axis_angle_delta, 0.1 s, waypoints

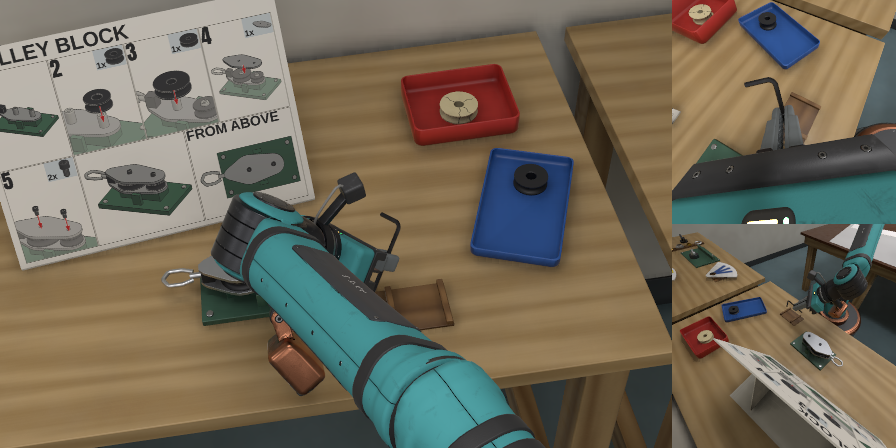R 393 -531 931, -45 -58 -69, -87 46 18, 4. Base. Camera 154 231 1877, 25 -63 -74, -95 -30 -6

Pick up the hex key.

position: 3.7 -0.9 2.0; rotation: -0.30 0.67 0.68 47.4; gripper: 0.0
base: 0.0 0.0 0.0
